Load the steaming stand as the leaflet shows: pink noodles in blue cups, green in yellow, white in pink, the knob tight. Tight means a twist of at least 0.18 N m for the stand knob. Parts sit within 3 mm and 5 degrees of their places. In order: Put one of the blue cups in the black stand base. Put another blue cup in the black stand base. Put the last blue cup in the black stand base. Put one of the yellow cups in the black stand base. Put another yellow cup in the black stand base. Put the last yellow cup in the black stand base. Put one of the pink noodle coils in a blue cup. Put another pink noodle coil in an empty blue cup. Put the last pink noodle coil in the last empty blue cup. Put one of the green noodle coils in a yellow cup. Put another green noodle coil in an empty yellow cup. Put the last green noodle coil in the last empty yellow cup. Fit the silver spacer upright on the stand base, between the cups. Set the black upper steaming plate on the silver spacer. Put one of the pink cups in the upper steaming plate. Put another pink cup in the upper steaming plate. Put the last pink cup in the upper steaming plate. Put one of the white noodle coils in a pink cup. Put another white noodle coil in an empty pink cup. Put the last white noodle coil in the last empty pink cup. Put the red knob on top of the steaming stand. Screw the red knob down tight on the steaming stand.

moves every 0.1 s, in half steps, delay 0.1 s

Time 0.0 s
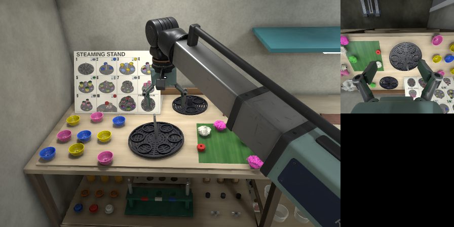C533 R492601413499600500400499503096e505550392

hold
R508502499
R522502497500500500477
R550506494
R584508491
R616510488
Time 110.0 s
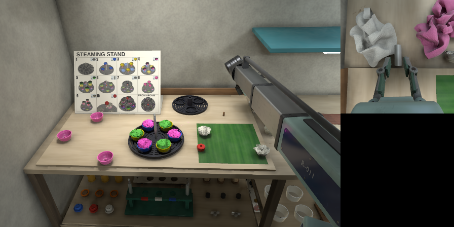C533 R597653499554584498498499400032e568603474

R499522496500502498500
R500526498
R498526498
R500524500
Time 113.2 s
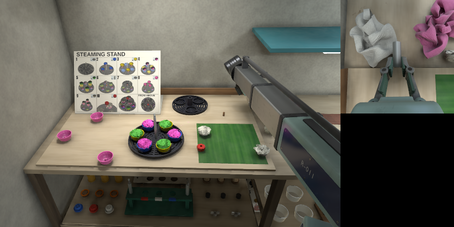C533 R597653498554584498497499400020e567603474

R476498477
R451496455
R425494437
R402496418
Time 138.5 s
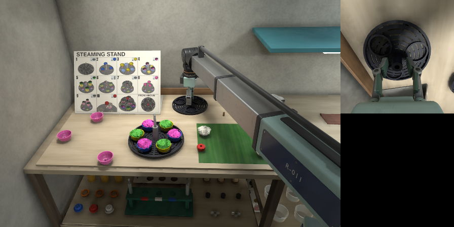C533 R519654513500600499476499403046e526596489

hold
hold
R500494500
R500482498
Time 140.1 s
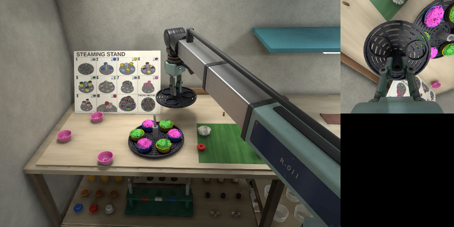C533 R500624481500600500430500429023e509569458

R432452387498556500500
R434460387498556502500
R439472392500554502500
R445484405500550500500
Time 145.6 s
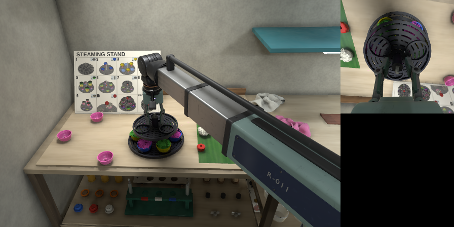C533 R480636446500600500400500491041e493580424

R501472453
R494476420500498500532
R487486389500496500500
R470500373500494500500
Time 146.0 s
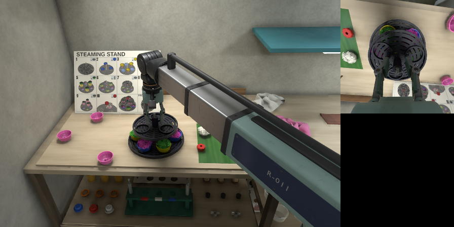C533 R480632439500600500400500490041e493577418

R447514371500494500500
R421526385500494500500
R396534405498494500500
R379540436498494500500
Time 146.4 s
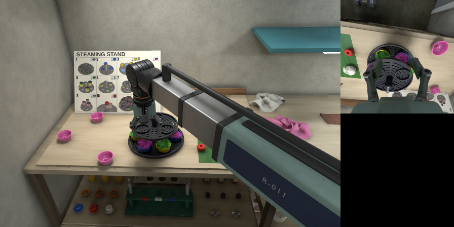C533 R473633418500600501401500487073e488578398

R366544470498494502500
R365546501500494502500
R374546522500494502500
R394542533
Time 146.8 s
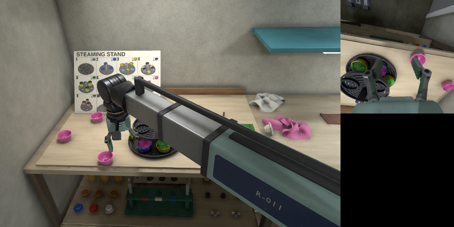C533 R452640410500600500401500483073e469584392

R416540533500496500500
R444536529
R469532519
R487524508
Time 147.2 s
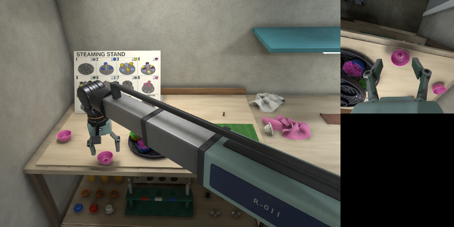C533 R436647416500600500402500481073e454590398

R498514502
hold
hold
hold
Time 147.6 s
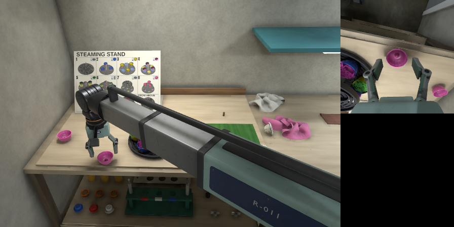C533 R434651417500600500402500481073e453593399

hold
R500506500
R500512500
R500518500
R500522498
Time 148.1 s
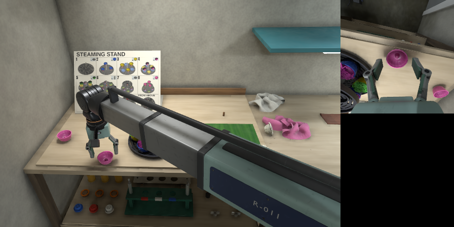C533 R434652417500600500402500481073e453594399

R500522498
R500522498
R500518500
R500514500498500500476
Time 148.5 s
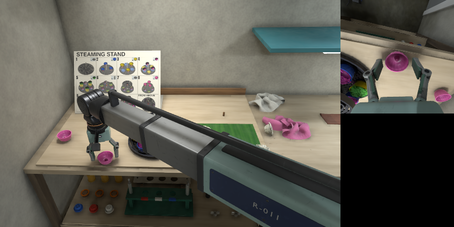C533 R434655416500600500402500481073e453597399

hold
hold
hold
hold
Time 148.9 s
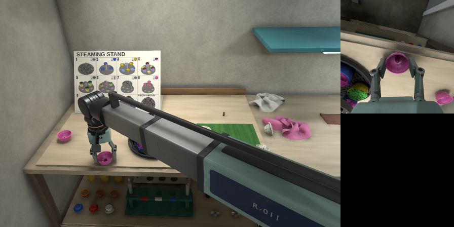C533 R434657416500600500402499481054e453598400

hold
R500498500
R502486500
R504468499
R518438499
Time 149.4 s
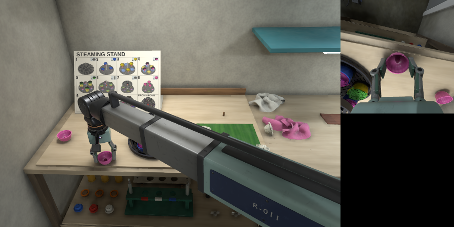C533 R434656416500600499402499481052e453598400

R534414499
R571406501500502500500
R606412506
R637428519500504500500
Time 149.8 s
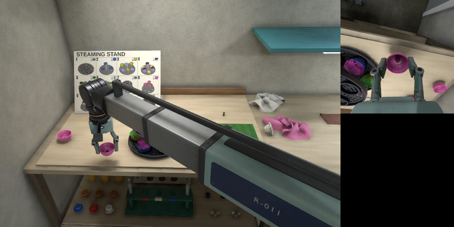C533 R439644416499600500402499481052e458587399

R651442531
R655456547
R653468559500502500500
R642478569502504498500
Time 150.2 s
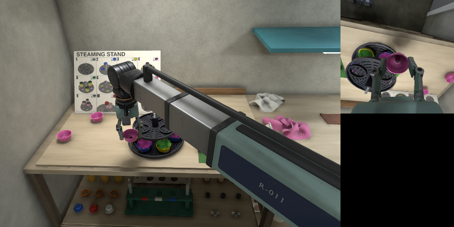C533 R463633421499600499402499483052e480578402

R628488571
R602502567502504498500
R576516559
R545526542
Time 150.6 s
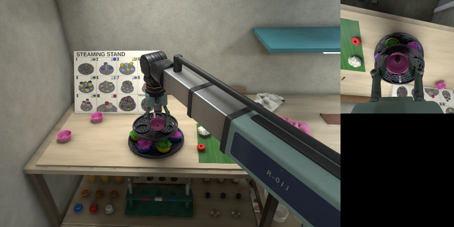C533 R486630433499600500401499485052e499575411

R522526523
R507518509
R502510502
hold
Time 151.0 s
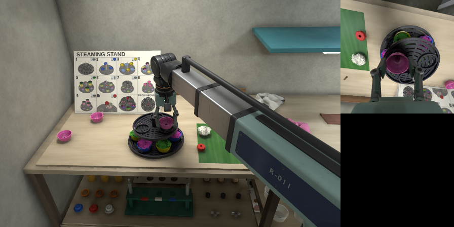C533 R491634438499600500401499485052e504579416

hold
hold
R500506500
R500512502
R500516502
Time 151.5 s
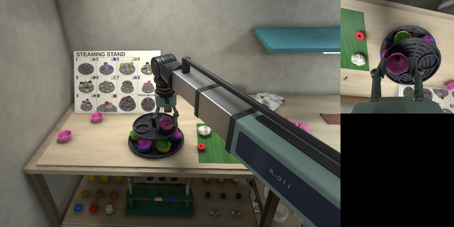C533 R492635438499600500401499485052e504579416

R500518502
R500514500
R500510500
R500506500
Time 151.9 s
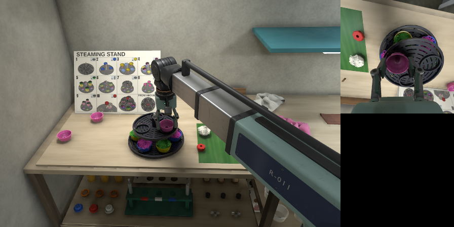C533 R492637438499600500401499485052e504582416

R500504500500500500515
hold
hold
hold
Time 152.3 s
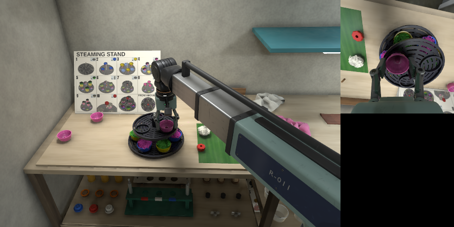C533 R492638438499600500401499485061e504582416

R500496500
R500486500
R498470498500500500506
R490446500
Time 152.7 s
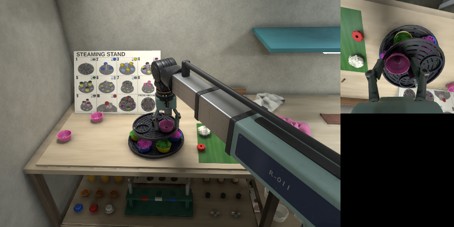C533 R492638438499600500401499485067e504582416

R474426504
R446424515500502500500
R415436525
R385462540498504500500
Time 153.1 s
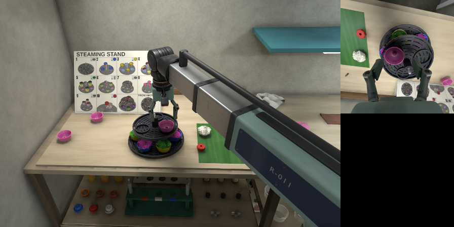C533 R488627439499600500401499486073e501573417

R366488549498506500500
R357508559500508500500
R356522565
R361532572500506502500
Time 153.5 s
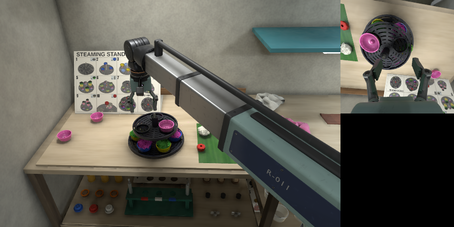C533 R467623446500600500401500489073e481569426

R365538580500506502500
R370544585500506502500
R368548585500506500500
R372554589500506500500
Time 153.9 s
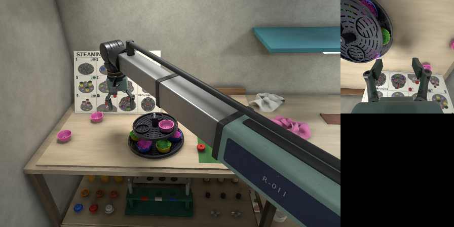C533 R444629459499600500400499492073e459574439

R376558590500506500500
R387560591500506502500
R398560585500506502500
R420558571
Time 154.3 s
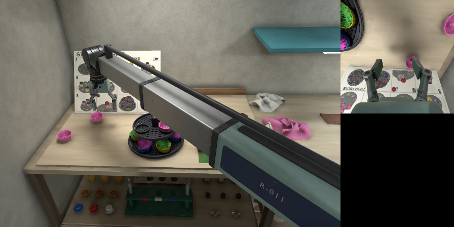C533 R423638474500600499400500496073e438582455

R440554556502504500500
R465548536
R481536519
R493520507500500502500
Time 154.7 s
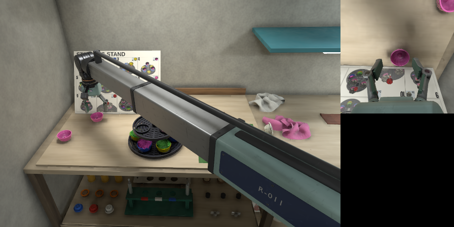C533 R411648485500600500400500498073e427591465

hold
hold
hold
R500506500
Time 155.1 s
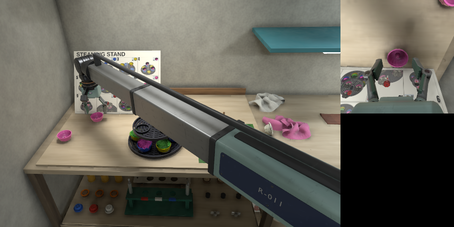C533 R410650485499600500400499498073e426593466

R500512500
R500518500
R498522500
R498522500
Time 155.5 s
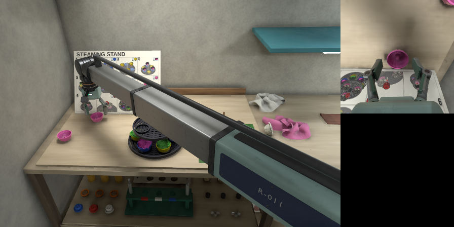C533 R410652485499600500400499498073e426594466

R498522500
R500516500
R500512500500500500476
hold
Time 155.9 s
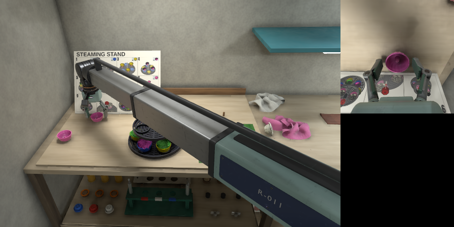C533 R410656485499600500400499498073e426598466

hold
hold
hold
hold
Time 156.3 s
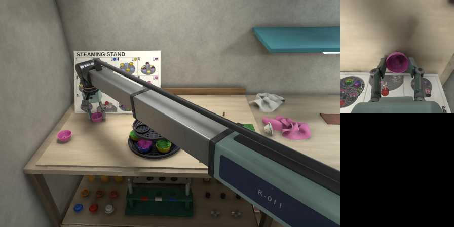C533 R410656485499600500400499498053e426598466

R500500500
R500488500
R504474497
R521448491
R546430483
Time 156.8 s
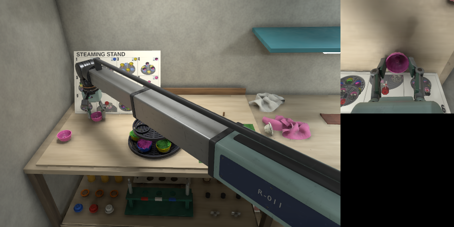C533 R410655485499600500400499498052e426597466

R580422469500502500500
R611428458
R632436449
R643446443500502498500
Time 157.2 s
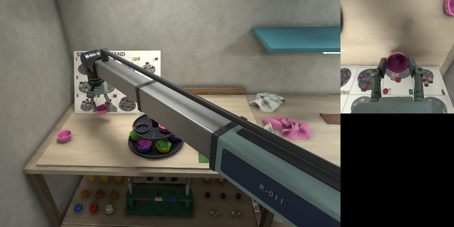C533 R421643481499600500400499499052e437586462

R647454445
R647458445500504498500
R647464445
R647470443
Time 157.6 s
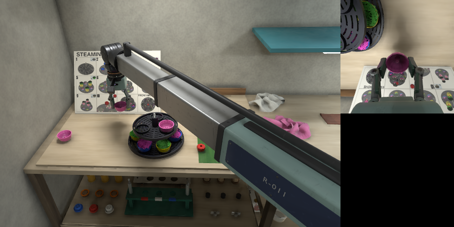C533 R445634472499600500400499500052e460578451

R639478446500502500500
R626488452500502500500
R605502461
R583514471
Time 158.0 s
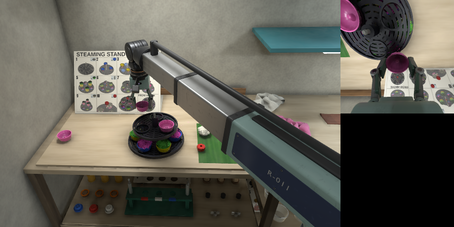C533 R469630463499600500400499502052e483575441

R554524482500502498500
R527526490
R510520496
hold
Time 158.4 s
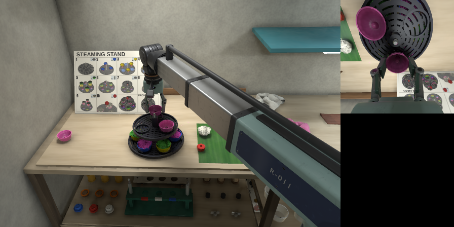C533 R480633459499600500400499502052e493578437

hold
hold
R500506500
R500510500
R500514500
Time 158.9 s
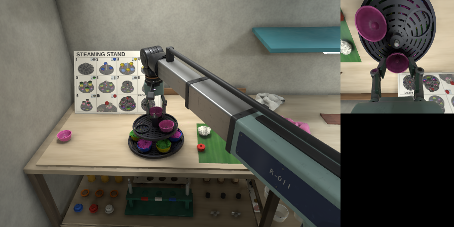C533 R481634459500600500400500503052e493579437

R500516500
R500514500
R500510500
hold
